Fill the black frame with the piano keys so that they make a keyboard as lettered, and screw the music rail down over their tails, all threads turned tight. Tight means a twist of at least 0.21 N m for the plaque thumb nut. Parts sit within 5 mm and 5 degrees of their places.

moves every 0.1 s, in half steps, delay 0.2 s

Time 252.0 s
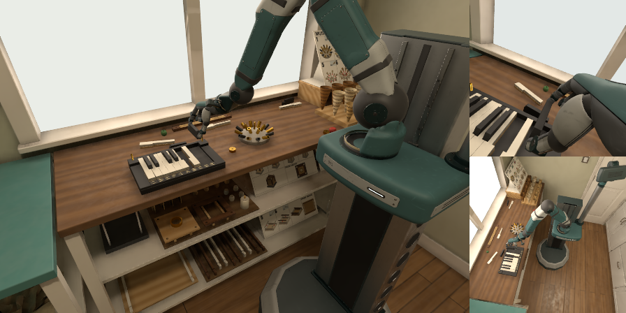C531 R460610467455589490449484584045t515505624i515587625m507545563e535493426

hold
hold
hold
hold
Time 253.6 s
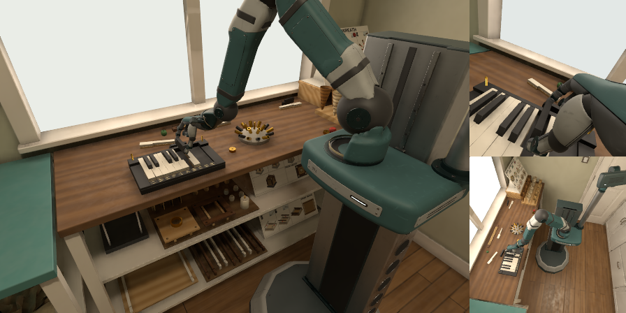C531 R452621463455589490449484584045t514506624i515587625m507545563e523500428

R502524501499502502500
R501544503498504503500
R498540503
R498524503
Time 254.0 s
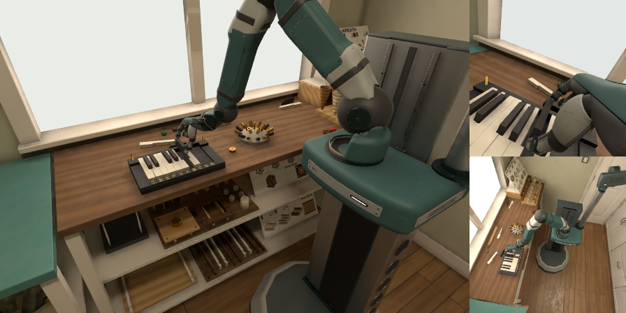C531 R453625463454588490450484585045t515506624i515587625m507545563e520504430

R499514502
R501512503
hold
R499500502t500507500i500493500
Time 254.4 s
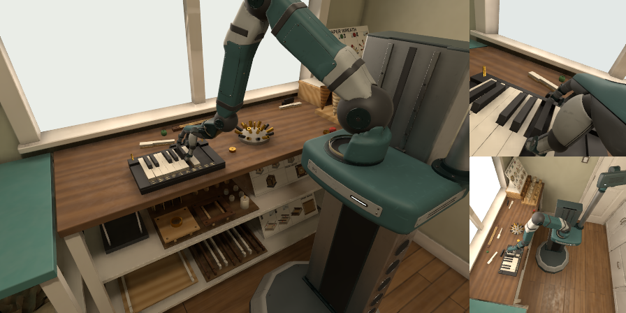C531 R452630464453588490451484585045t515506624i515587625m507545563e517507431

Rt500502500i500498500
R499500502t500499500i500501500
Rt500497500i500504500
Rt500496500i500506500
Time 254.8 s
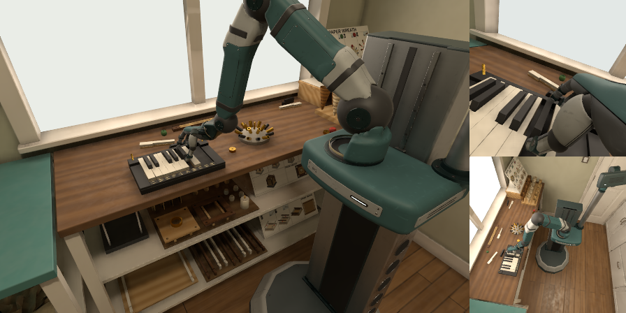C531 R452631464453588490451484585046t515504624i515587625m507545563e517508432

Rt500496500i500506500m500499505
Ri500503500m500500506
Rt500499500m500501507
R500496500m500500506
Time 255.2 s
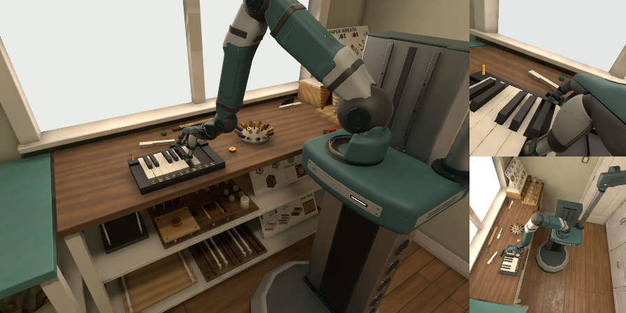C531 R452631464453588490451484585053t515500624i515593625m507544565e517508432

R500480500m500499505
R500462504498500499500t500507500i500494500m500499504
R492458528496506500500t500513500i500488500
R483466558493512500500i500488500
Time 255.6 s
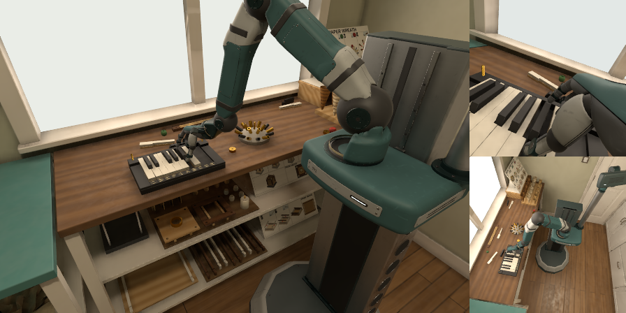C531 R452628464453588490451484585053t515500624i515593625m507543573e520504430

R475482581490516501500t500512500i500488500
R473494592490520501500t500511500i500488500
R473498596489520503500t500510500i500495500
R473500599489520503500t500502500i500495500
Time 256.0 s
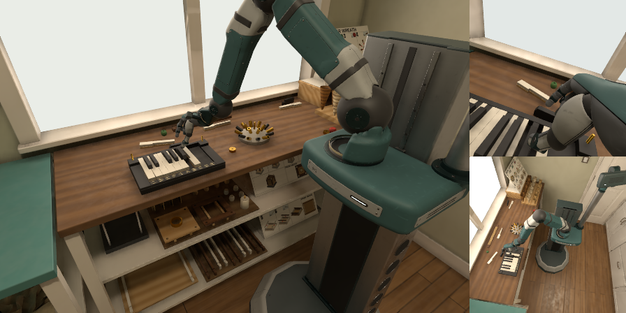C531 R447622478452587489459489591032t515514624i515579625m507543574e522505434

R474500597490518501500t500502500
R476500594490516501500t500499500i500497500
R482500578492514502500t501505499i501493499m500500498
R487500558494510501500t500502500i500498500m499500500
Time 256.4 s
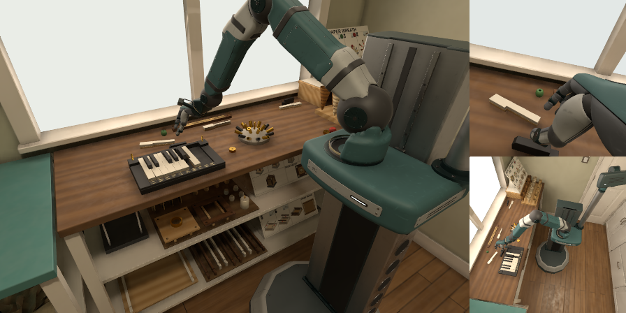C531 R441622498450586488473497596023t515520624i515572625m507543574e520513442

R494498532499506502500t500506499i500495499m500500499
Rt500499500i499503500m500500501
Rt500499500
R502500501500500500500
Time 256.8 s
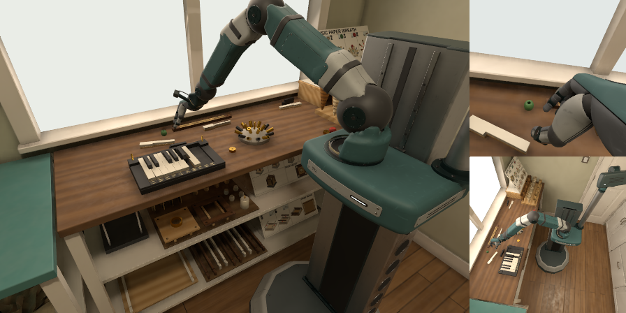C531 R438622508448585489479500598017t515524624i515568625m506543573e520516445

hold
B501500500
B510500500
B525500501
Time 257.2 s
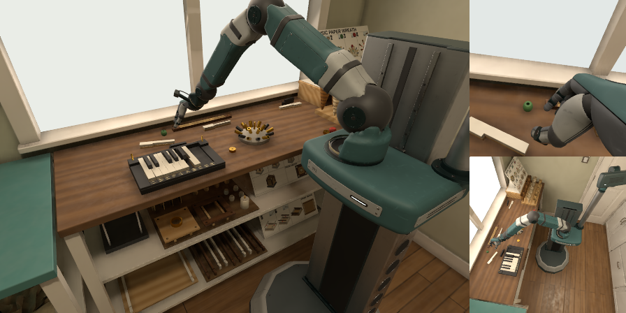C531 R438622508448585489479500598020t515522624i515571625m506543574e520516445

B538500501
B544500501
B541500501
B530500500
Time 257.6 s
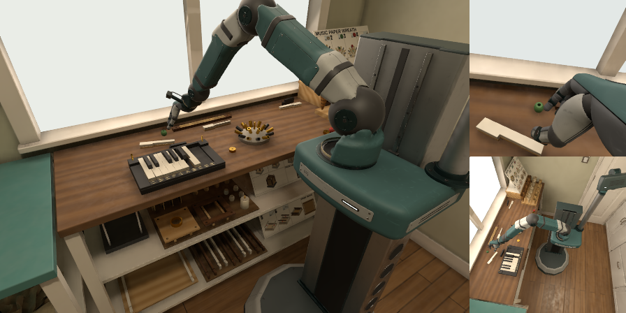C531 R427622502448585489479500598020t515522624i515571625m506543574e507516437

B514500500
hold
hold
hold
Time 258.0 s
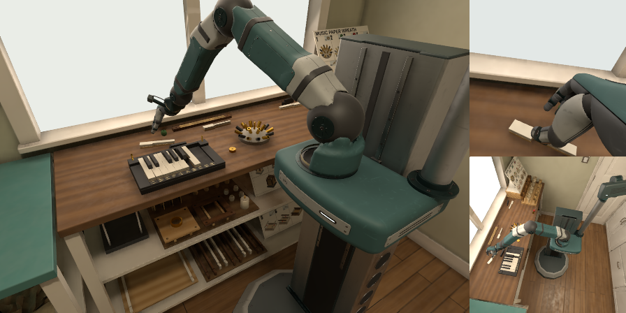C531 R418622496449585489479500598020t515522624i515571625m506543574e500516433

hold
hold
hold
R500524500
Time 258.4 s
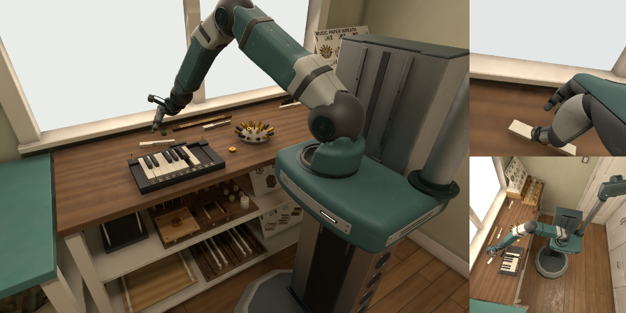C531 R419622496448585489479500598020t515522624i515571625m506543574e501516433

R500550500
R500564500
R500560500
R500548500
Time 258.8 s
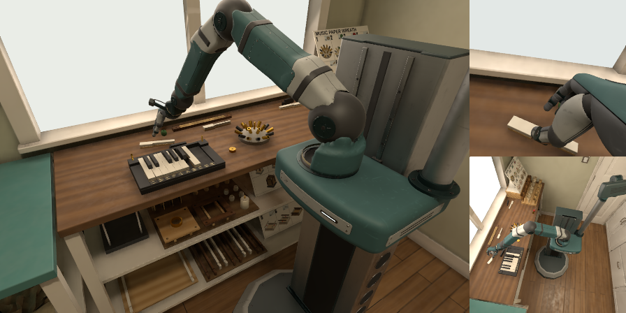C531 R419629496448585488479500598020t515522624i515571625m506543574e498522435

R503534499
R502518501
hold
hold
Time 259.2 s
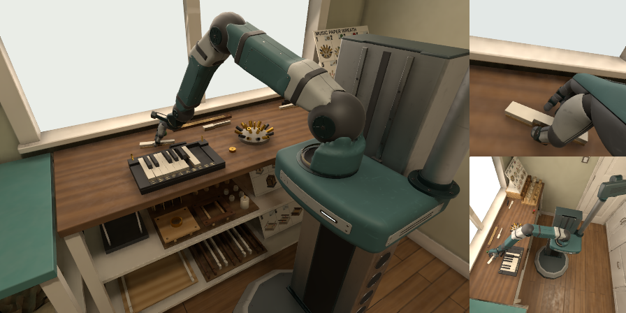C531 R419639496449585488479500598020t515522624i515571625m506543574e496528437

Rt500505500i500495500
Rt500511500i500489500
Rt500511500i501489500
Rt500505500i501495500
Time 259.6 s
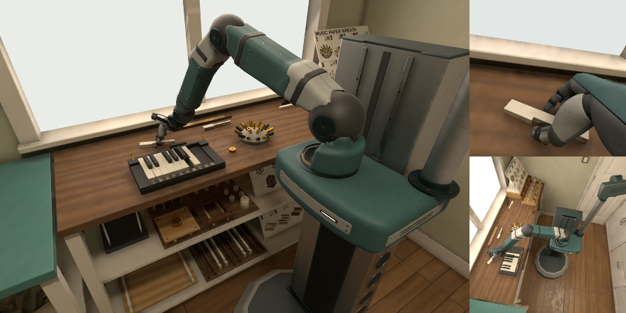C531 R419639496448585489479500598014t515526624i515567625m506543574e496528437

Rt500503499i500497499m500500499
Rt501506498i501493498m500500497
Rt501508497i501491497
R501498498t501508498m500500497
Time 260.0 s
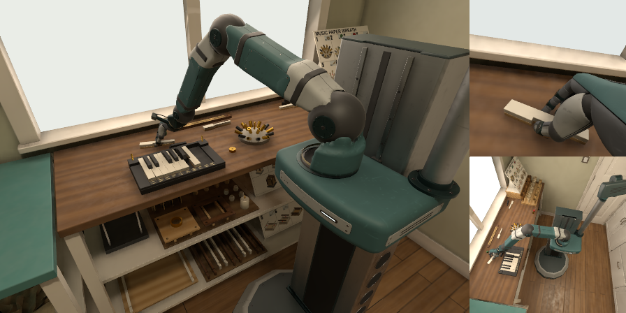C531 R419639496448585489479500598005t515532624i516561625m507544573e496528437

R501494498m500500497
R500474500m500500497
R506454502499502502500m500500497
R539454506499506502500t501508498m500500497
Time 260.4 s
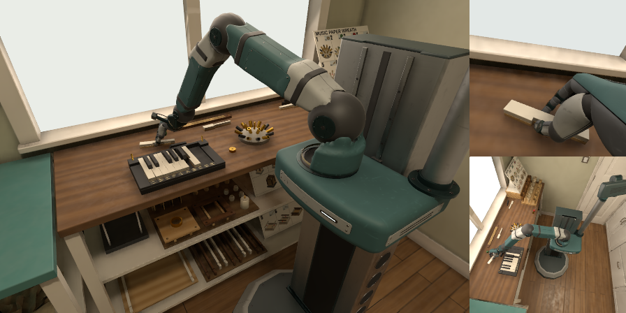C531 R419636496448585489479500598004t515533624i516560624m507544569e497526437

R575466509500510500500
R597482514500514500500m500500497
R606494515500516500500
R609500514500516500500m500500497
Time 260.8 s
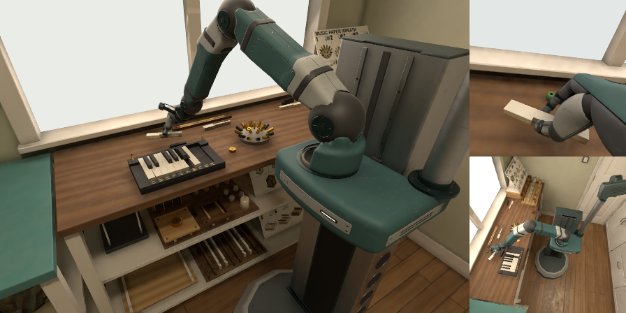C531 R433629498447584492486500599004t515533624i516560624m507544566e504516436

R611502515500518500500
R610502517500518500500
R605500517500518500500m500501499
R590500514500516500500
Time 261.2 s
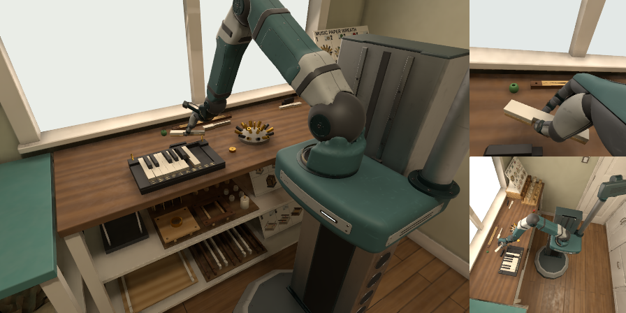C531 R456629502445584500499500600004t515533624i516560624m507544564e514510439

R568500512500512500500
R538502507
R512500503500502500500
hold
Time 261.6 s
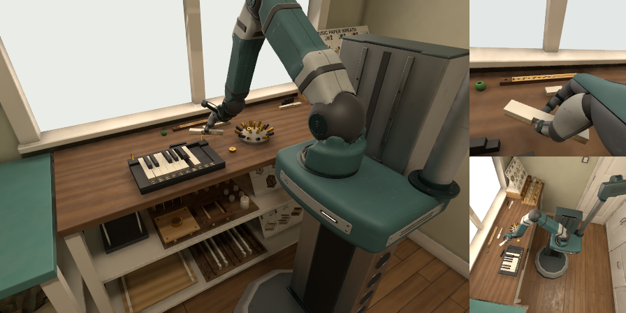C531 R471629504445584505508500600004t515533624i516560624m507545563e520507441

hold
R502524501497502501500
R503548499496502500500
R502550501
R502538501t500506498i501494498
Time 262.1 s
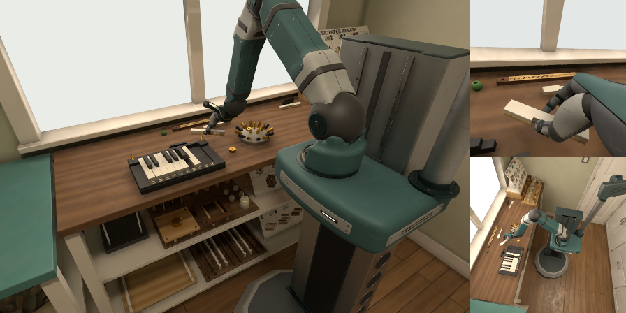C531 R471632504445584504509501600004t515533624i516560624m507545563e519511443

R501520498t500502500i500498500
R500506500t500499500i500501500
Rt500497500i500503500
Rt500495500i500505500
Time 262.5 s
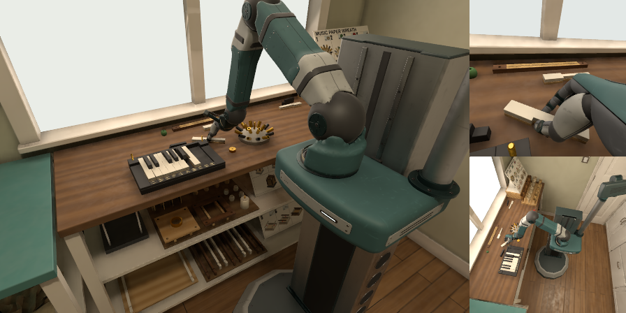C531 R471639504446584504509502600006t515532624i516561625m507545563e517515445

Rt500492500i500508500m500499505
Rm500499504
Rm500500506
R500496500m499500506
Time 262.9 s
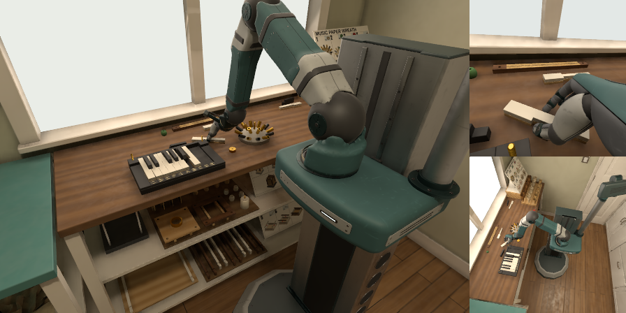C531 R471639504446584504509502600016t515525624i516568625m507544566e517515445

R500484500m499500506
R500468500t500493501i499507501m500500505
R501446498t500482501i499518501m500500502
R501432498m500500501
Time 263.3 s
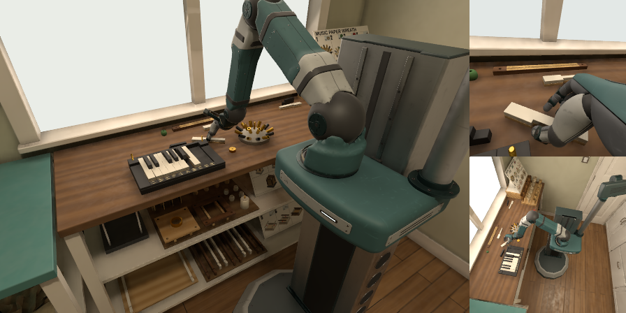C531 R471635504446584504509502600020t515523624i515571625m506544573e518512444

R500426500
R500428500
R499438502
R498454499
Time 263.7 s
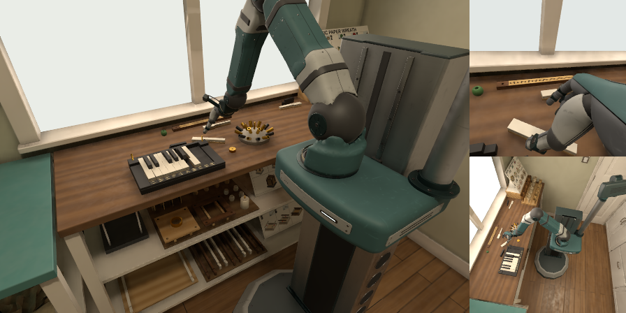C531 R471620504446584504509501600044t515506625i515587626m506544574e523501436

R498476499
hold
hold
hold
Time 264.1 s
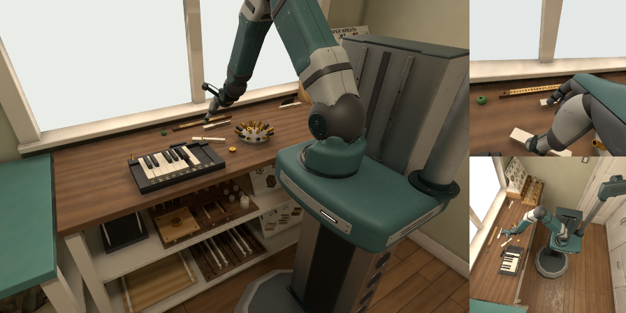C531 R471614504446584504509502600045t515505625i515588626m506544574e525497433

hold
B493500500
B482500500
B469500500
B457500500
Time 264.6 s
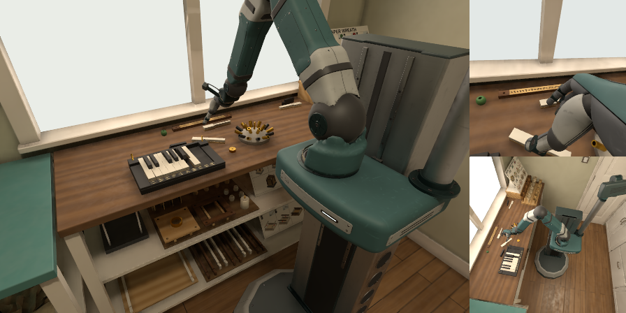C531 R474614506446584504509501600045t515505625i515588626m506544574e528497434

B448500500
B442500500
B438500500
B437500501
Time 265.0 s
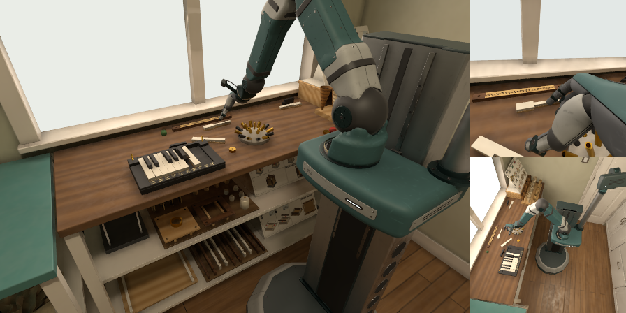C531 R493614517446584504509502600045t515505625i515588626m506544574e546497446

B439500501
B445500500
B453500500
B463500500
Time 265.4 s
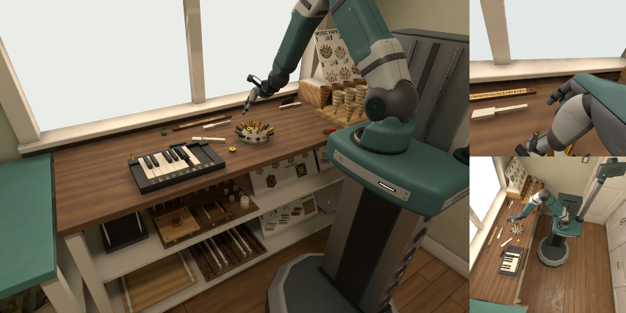C531 R515614531445584504509502600045t515505625i515588626m506544574e569497459

B474500500
B487500500
hold
hold
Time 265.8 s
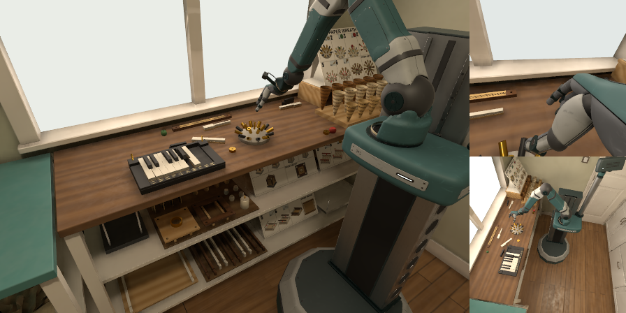C531 R526614537445584503509502600045t515505625i515588626m506544574e579497465

hold
hold
R469498485504482490500
R436498470510464480500
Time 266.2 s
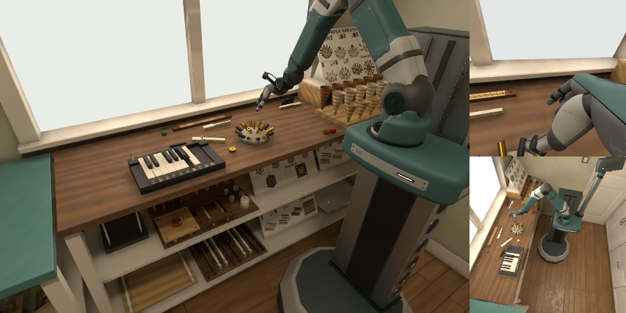C531 R525614537446584504509502600045t515505625i515588626m506544574e579497465

R418498461514454474500
R408498454514448471500
R403498451516446470500
R403498448518446471500
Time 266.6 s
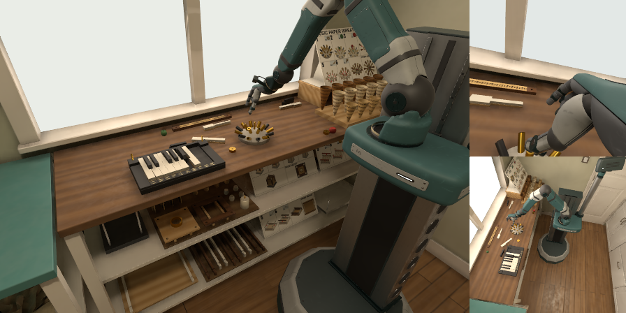C531 R510614529463593497476494597045t515506625i515588626m506544574e572498462

R401498447519446474500
R401498447519446474500
R402498445520446475500
R402500445522444476500
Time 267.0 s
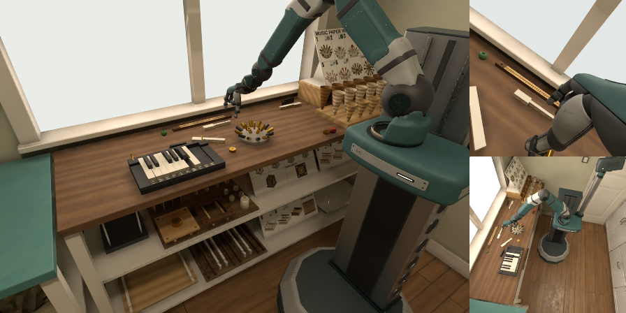C531 R490614518484599499438491578045t515506625i515588626m506544574e563501458

R403502444522444476500
R405508445521448478500
R418534451518454483500
R436560460515464488500
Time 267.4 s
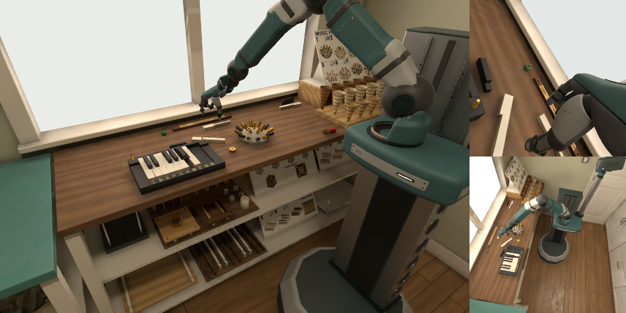C531 R470615508500599513410495544045t515506625i515588626m506544574e553507454

R461568476509478494500
R481562488504492498500
R496538495502498501500
hold
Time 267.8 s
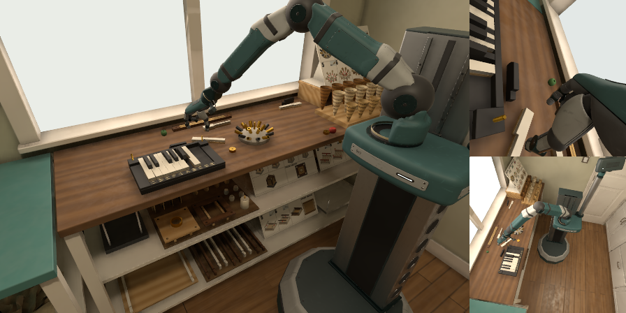C531 R460628503504598520404499526045t515506625i515588626m506544574e545518454

hold
hold
R501520498
R501538498
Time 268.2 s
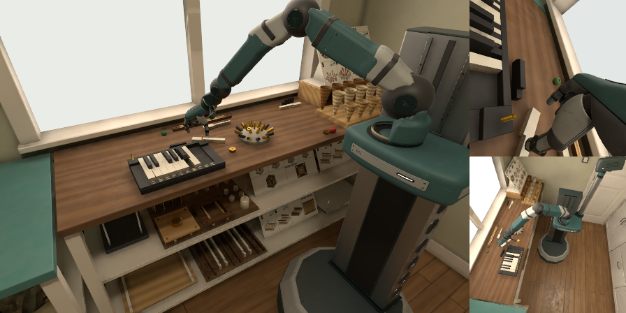C531 R460629502504598521403498526045t515506625i515588626m506544574e544519454

R501540498
R500530500t500503500i500497500
R501516503
R501506506
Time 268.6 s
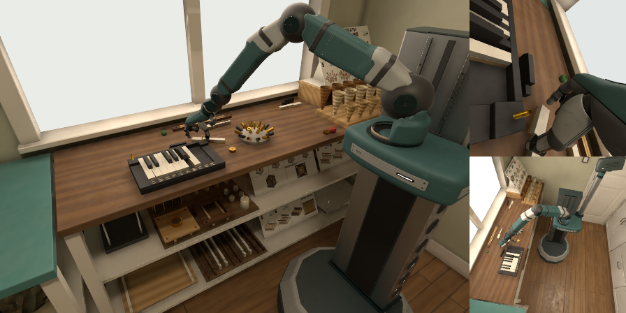C531 R461637502504598521403498526044t515506625i515587626m506544574e542524455

Rt500502500i500498500
Rt500500499i501499500
R500498500t500504500i501495500m500500499
Rt500509499i501490499m500500497
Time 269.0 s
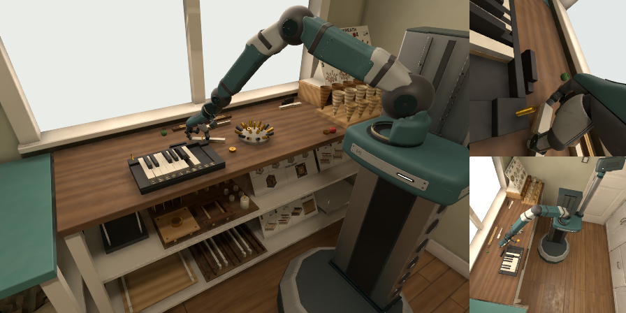C531 R461638503504598521404498526040t515509625i515584626m506544574e542525456

Rt500504500i500497500m500500501
Rt500504500i500496500
Rt500501500i500497500m500500502
Rt500506500i500491499m500500498
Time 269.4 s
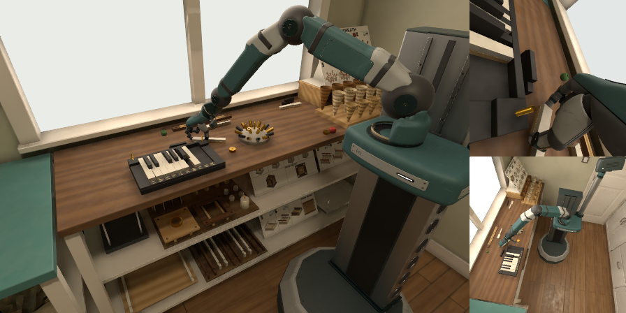C531 R461638503504598521404498526033t515513624i515579626m506544574e542524456

Rt501511499i501488498m500500497
Rm500500497
Rt501513498i501488498m500500497
Rm500500497
R500496500m500500497
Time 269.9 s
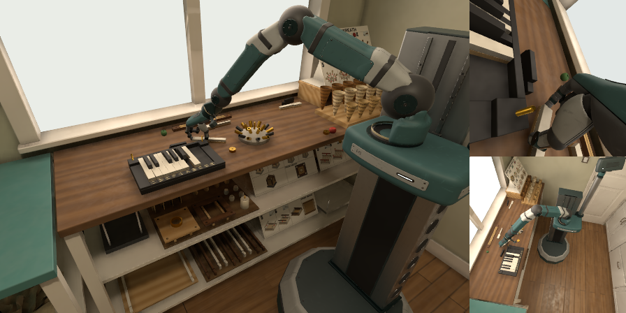C531 R461638503504598521404498526031t515513624i516577625m506544571e542524456

R500476500m500500497
R500452500
R500424500t500513499m500500497
R500406500
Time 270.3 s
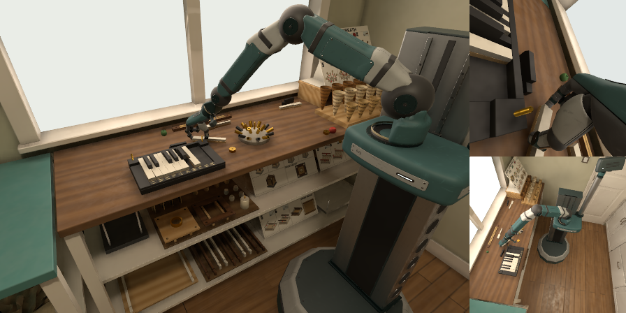C531 R461634503504598521404498526031t515514624i515577625m506544567e543521455

R500414500m500500497
R500434500
R500464500
Rm500501499
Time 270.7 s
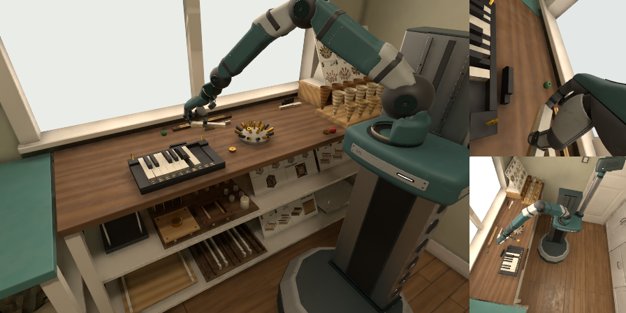C531 R461616503503598521404498526031t515514624i515577625m506544564e549511452

hold
hold
B502500500
B507500500
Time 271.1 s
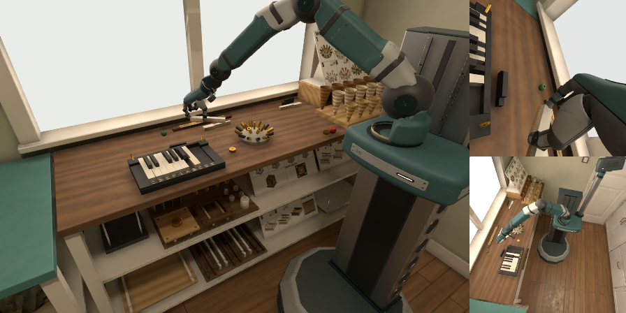C531 R461614503504598521404498526032t515514624i515577625m506545563e549510451

R500500500 B515500500
B524500500
B532500500
B539500500
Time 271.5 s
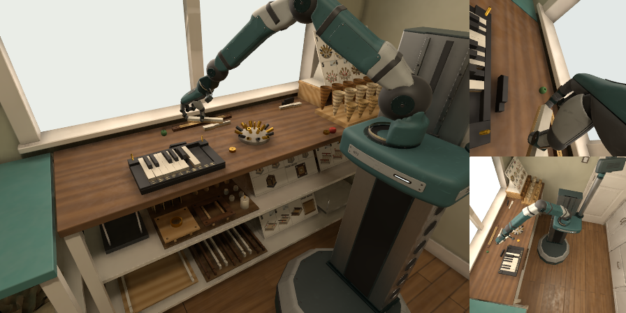C531 R456613500504598521404498526032t515514624i515577625m506545563e544510448

B546500500
B552500500
B557500500
B561500500
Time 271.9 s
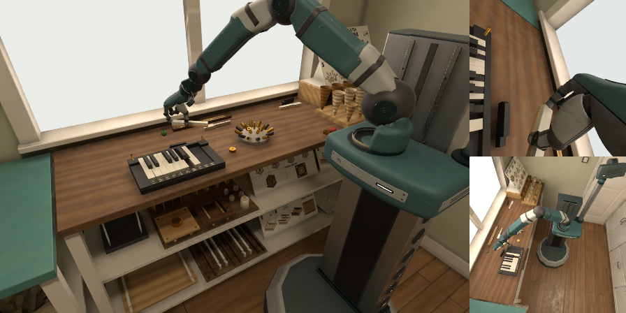C531 R439613489504598521404498526032t515514624i515577625m506545563e527510438

B565500500
B568500500
B570500500
B571500500
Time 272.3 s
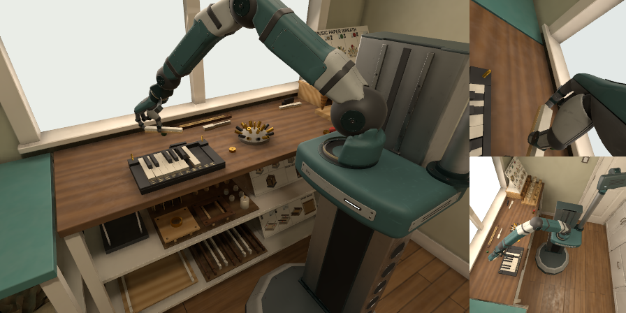C531 R415614475504598521404498526032t515514624i515577625m506545563e503510424

B570500500
B569500500
B567500500
B564500499
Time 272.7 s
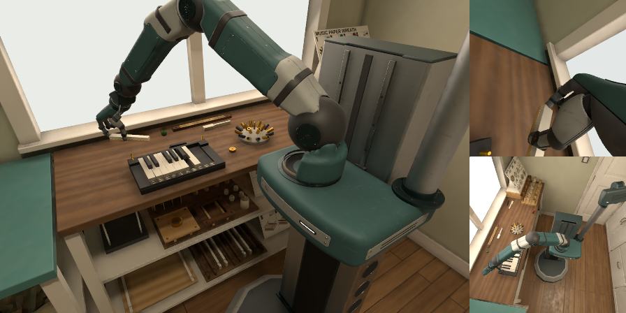C531 R388614459504598521404498526032t515514624i515577625m506545563e477510408

B560500499
B555500500
B549500500
B543500500
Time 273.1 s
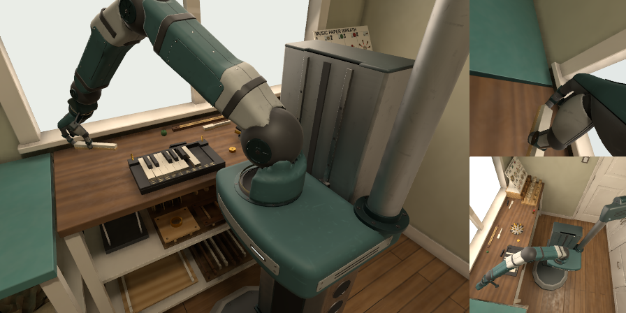C531 R366614445504598521404498526032t515514624i515577625m506545563e454510394

B536500500
B529500500
B520500500
B512500500
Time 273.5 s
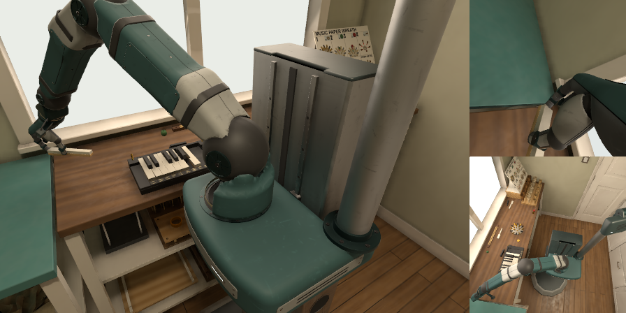C531 R352614437504598521404498526032t515514624i515577625m506545563e440510386

B506500498
B511500487
B522499471
R496502500 B531499460
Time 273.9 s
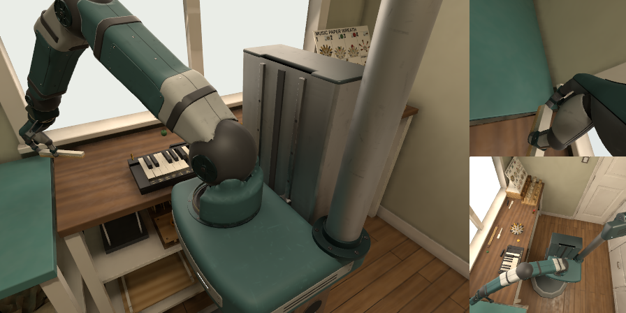C531 R349613437504598521404498528032t515514624i515577625m506545563e436510384

B529499464
B518500478
hold
R503496499
